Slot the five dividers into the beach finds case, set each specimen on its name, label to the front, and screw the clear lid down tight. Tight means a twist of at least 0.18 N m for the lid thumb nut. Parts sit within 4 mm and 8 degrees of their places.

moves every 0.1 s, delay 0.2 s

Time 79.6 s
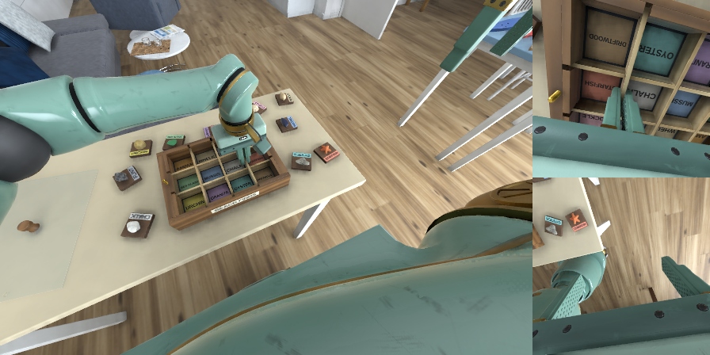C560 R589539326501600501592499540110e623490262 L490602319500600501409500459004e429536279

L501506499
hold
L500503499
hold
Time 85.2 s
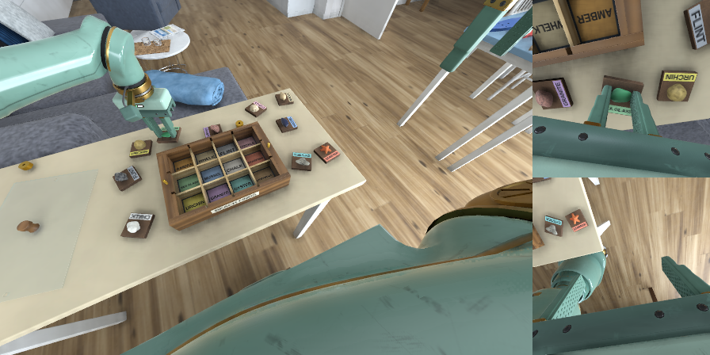C560 R589539326501600501592499540110e623490262 L434595339500600500400500510028e410529271

L511478483500548500500
L512484479499549500500
L514489476499550500500
L515493474499549500500
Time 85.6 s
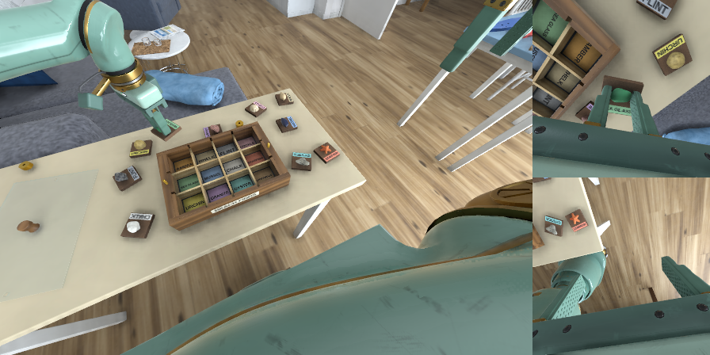C560 R589539326501600501592499540110e623490262 L438585333500600501431499572028e406521267

L516495473499549500500
L515498474499549500500
L515500474499549499500e491498492
L516500474499549499500
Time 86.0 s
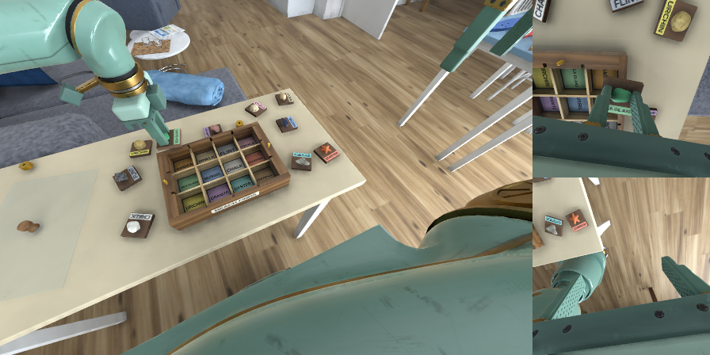C560 R589539326501600501592499540110e623490262 L444583322499600501496499600028e402517263

L516501473499549500500
L515502474499548500500
L514504476499547500500
L511506480499541500500
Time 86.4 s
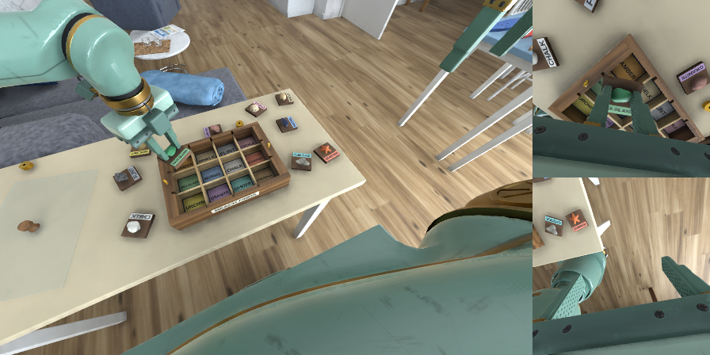C560 R588539326501600501592499540110e623490262 L450584311500600501563500578028e399515260

L509508485500532500500
L505505492500518500500
hold
hold
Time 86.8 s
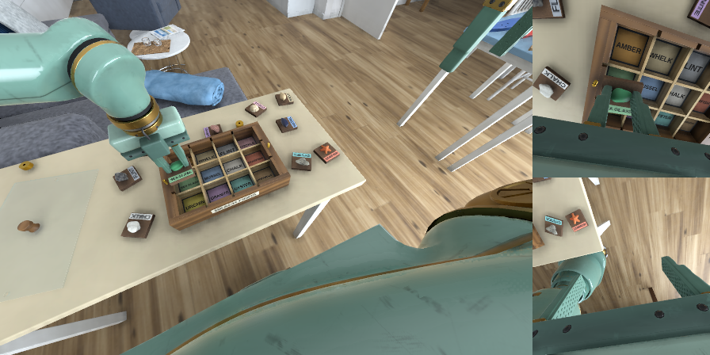C560 R588539326501600501592499540110e623490262 L454587305500600500591500541028e398515260

L499508502505501498500
L499517503509502496500
L500520502507501497500
L500517500
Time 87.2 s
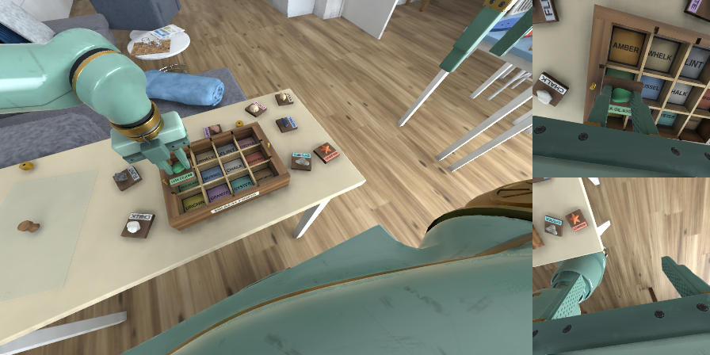C560 R588539326501600501592499540110e623490262 L454590305503600506592495539028e396518258

L499510497501500500500
L498504494500500500500
L498504496495500502500
L500508499491500503500
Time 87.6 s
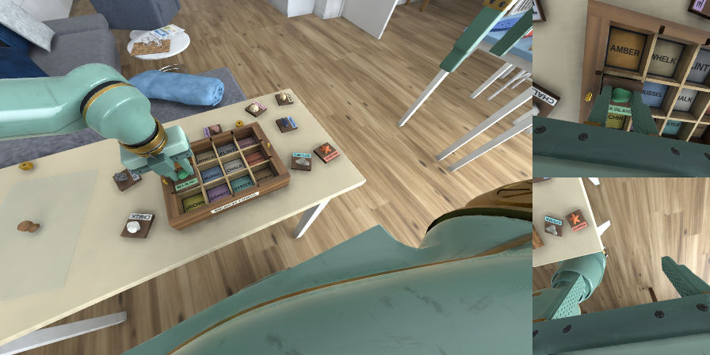C560 R588539326501600501592499540110e623490262 L453595305504600509592493539028e394521258

L501513500492499503500
L501514500
L501512500
L500509500
